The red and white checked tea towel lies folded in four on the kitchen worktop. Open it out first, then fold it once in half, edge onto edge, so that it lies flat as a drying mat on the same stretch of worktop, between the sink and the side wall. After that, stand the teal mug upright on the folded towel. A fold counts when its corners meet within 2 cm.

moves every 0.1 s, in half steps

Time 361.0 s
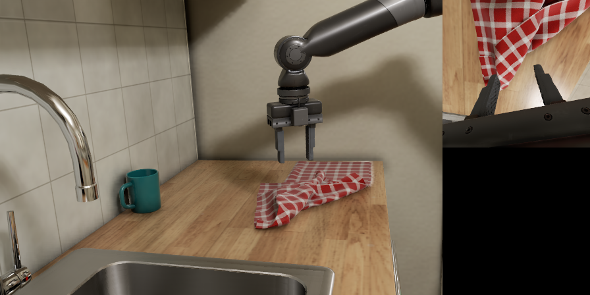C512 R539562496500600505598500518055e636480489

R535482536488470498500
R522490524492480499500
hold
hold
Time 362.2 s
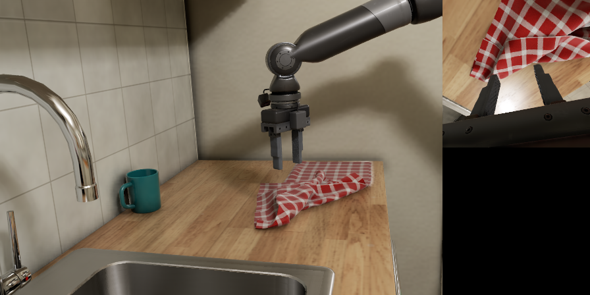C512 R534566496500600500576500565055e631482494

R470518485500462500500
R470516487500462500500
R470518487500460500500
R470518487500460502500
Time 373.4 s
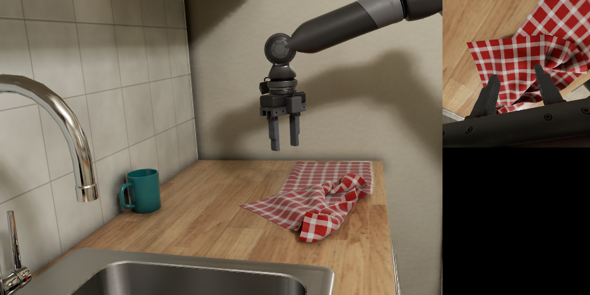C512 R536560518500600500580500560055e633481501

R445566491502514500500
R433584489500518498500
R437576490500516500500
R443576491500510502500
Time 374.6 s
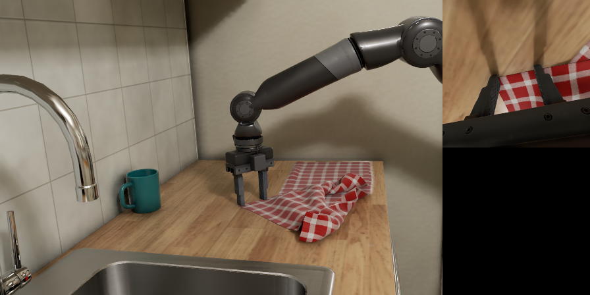C512 R514592515500600500587500550055e608503500

hold
hold
hold
R502508500500500500497
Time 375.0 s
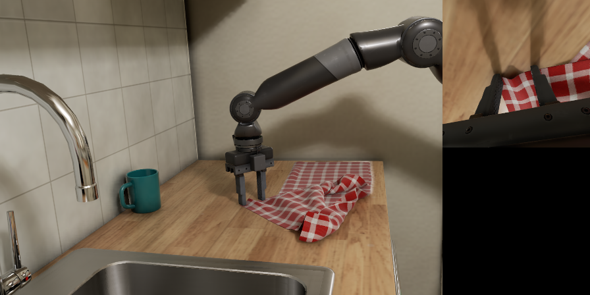C512 R514592515500600500587500549043e608503500

hold
R502508500500500500490
hold
R500508498500500500497
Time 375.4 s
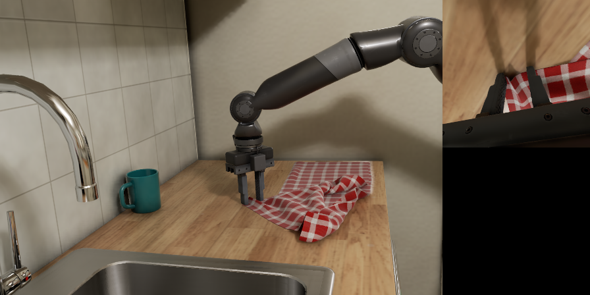C512 R514592515500600500587500549032e608503500

hold
R502508500500500500490
hold
hold
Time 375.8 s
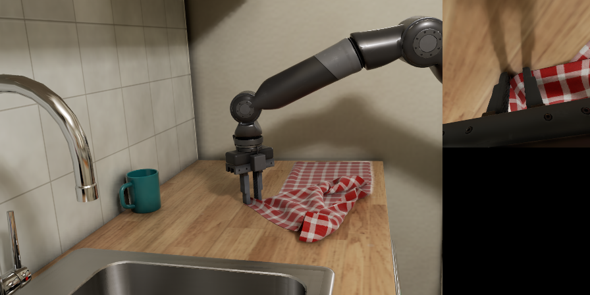C512 R514592515500600500587500549022e608503500

hold
R500508500500500500490
hold
R502508498500500500496
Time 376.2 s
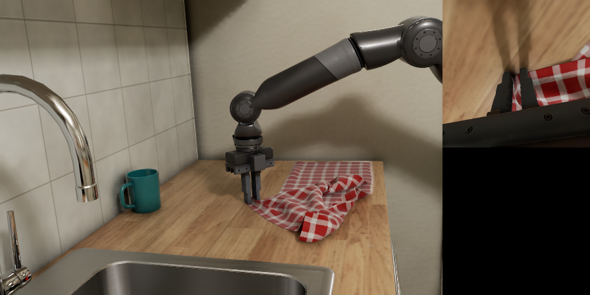C512 R514592515500600500587500549012e608503500

hold
R502508500500500500494
R502508500500500500494
R502508500
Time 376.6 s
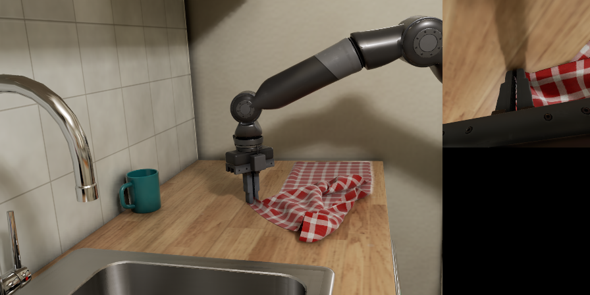C512 R514592514499600500587501549005e608503500

hold
hold
hold
hold
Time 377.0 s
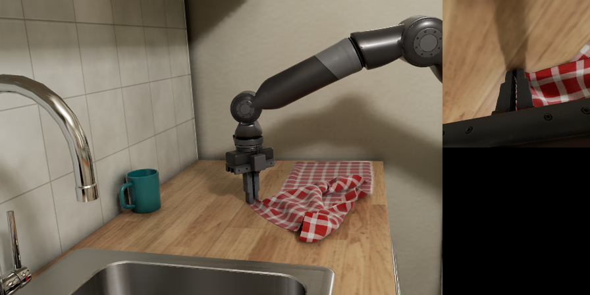C512 R514592514499600500587501549005e608503500

hold
hold
hold
hold
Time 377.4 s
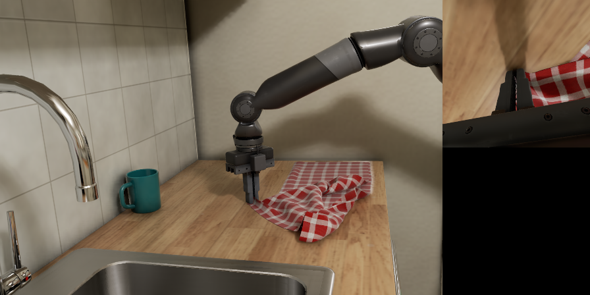C512 R514592514499600500587501549005e608503500

hold
hold
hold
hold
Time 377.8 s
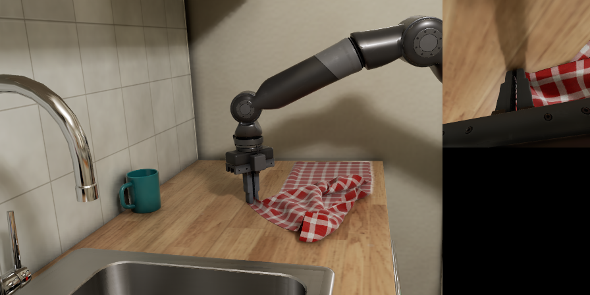C512 R514592514499600500587501549005e608503500

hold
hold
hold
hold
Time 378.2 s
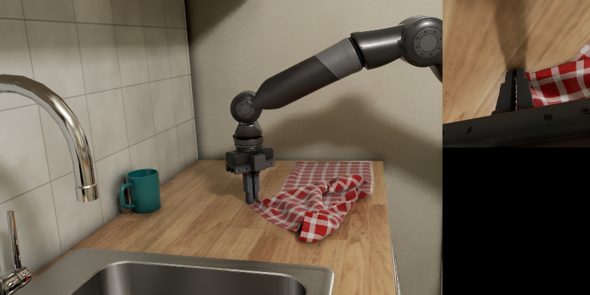C512 R514592514499600500587501549005e608503500

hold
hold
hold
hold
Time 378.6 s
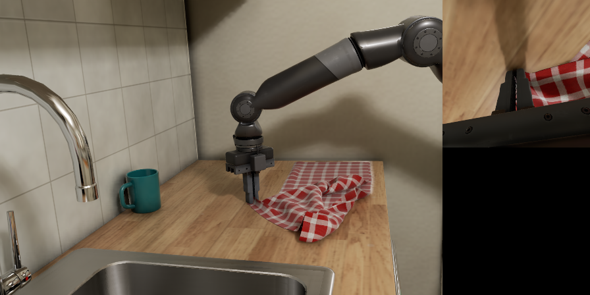C512 R514592514499600500587501549005e608503500

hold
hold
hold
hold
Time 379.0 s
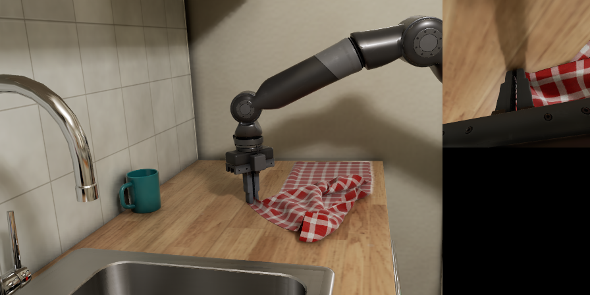C512 R514592514499600500587501549005e608503500

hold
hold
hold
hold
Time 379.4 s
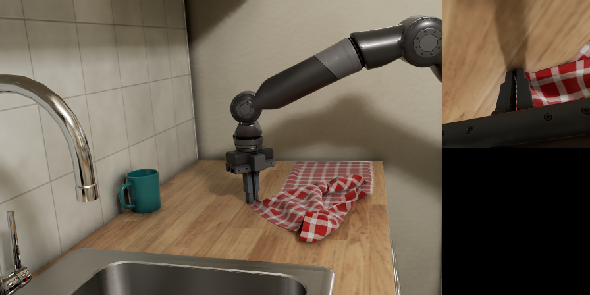C512 R514592514499600500587501549005e608503500

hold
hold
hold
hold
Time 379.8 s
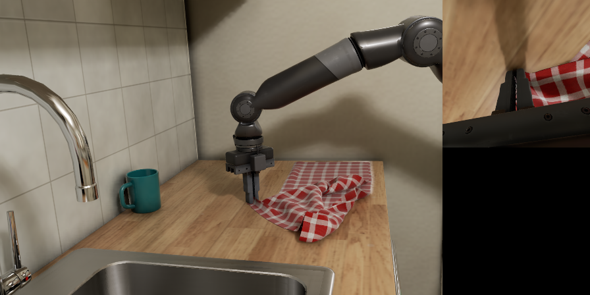C512 R514592514499600500587501549005e608503500

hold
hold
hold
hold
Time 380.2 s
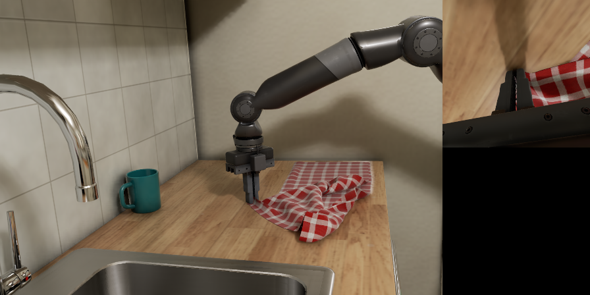C512 R514592514499600500587501549005e608503500

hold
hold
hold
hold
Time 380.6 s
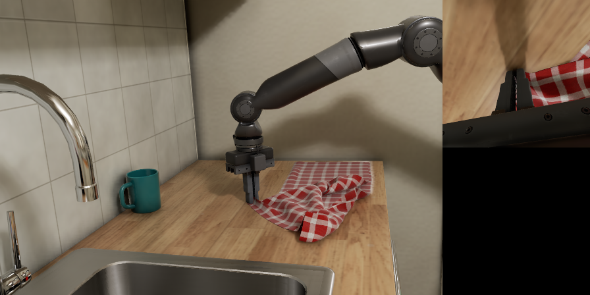C512 R514592514499600500587501549005e608503500

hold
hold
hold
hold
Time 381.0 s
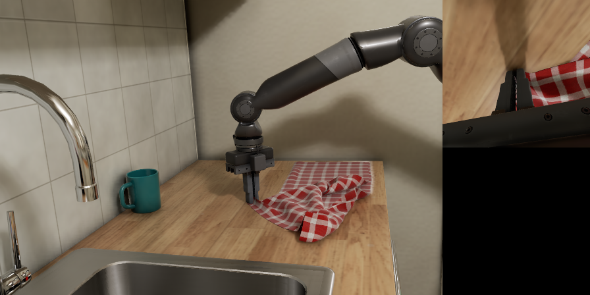C512 R514592514499600500587501549005e608503500

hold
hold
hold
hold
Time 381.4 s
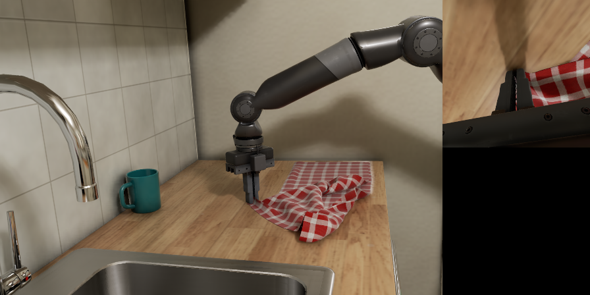C512 R514592514499600500587501549005e608503500

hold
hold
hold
R485476493503490509500
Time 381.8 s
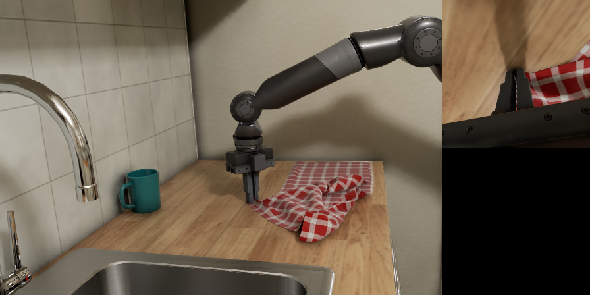C512 R514592514499600500587501550004e608503500

R466442484503478521500
R454418472504472525495
R451418468504472523500
R445420455504470523500
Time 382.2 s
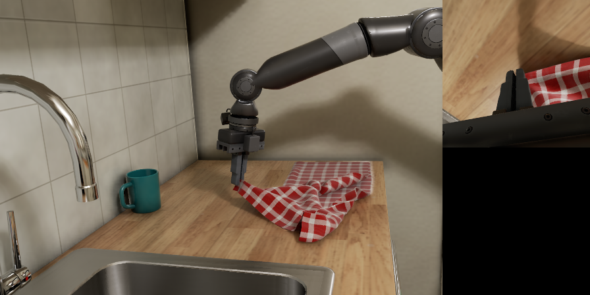C512 R504576508482598501574513566003e612499499

R446422449507470521500
R445428438507470519500
R444434432505470519500
R443448428505468521500
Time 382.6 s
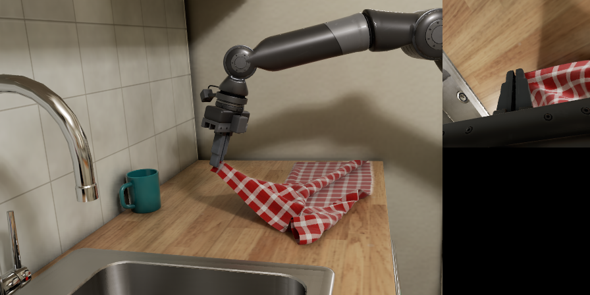C512 R492561495468595500555519581002e611500495

R440460421507468521500
R436480423507470521500
R431504424507472521500
R427530436509472522500
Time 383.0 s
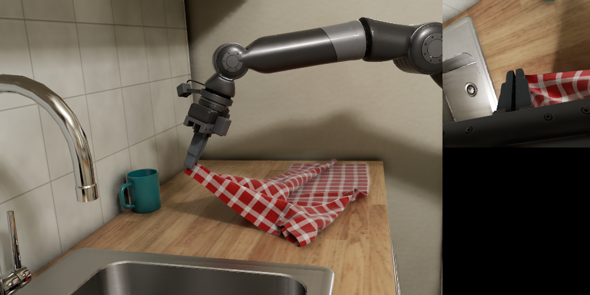C512 R478559479455589496533521592002e605507490

R427552448511472522500
R433566463511474522500
R439568476511476520500
R449566488511480518500
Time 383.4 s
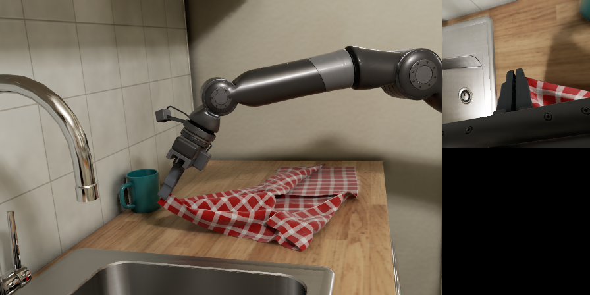C512 R464572472444582494512516598002e598519487

R456562495510482516500
R462556496510484514500
R466552498510486514500
R480530499
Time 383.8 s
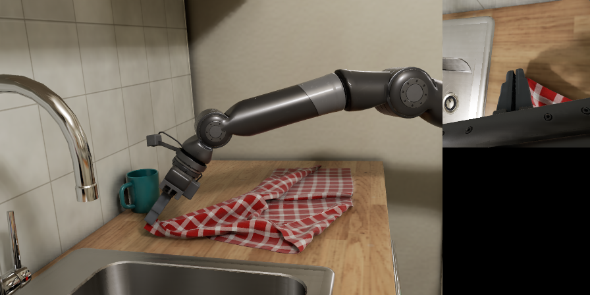C512 R457584471437577493500509600002e593528487

R492510501
hold
hold
hold
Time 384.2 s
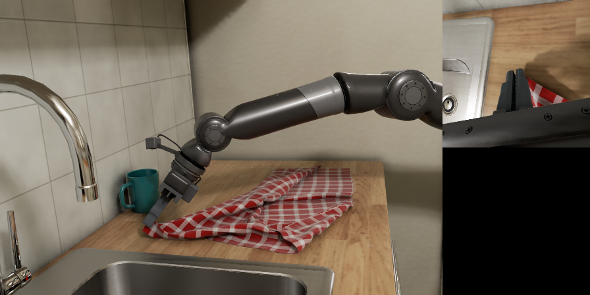C512 R456584471436577493500510600002e593529487

R500500500500498500500
hold
R500500500500500500538
hold
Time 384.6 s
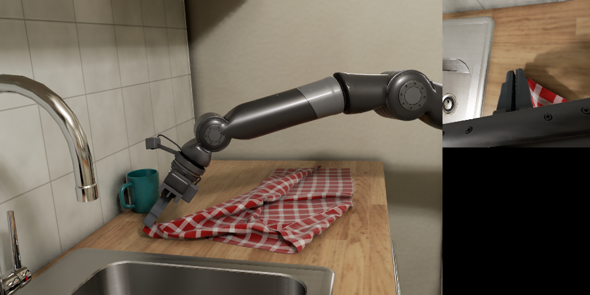C512 R456584471436577492500510600002e593529487

hold
hold
hold
hold
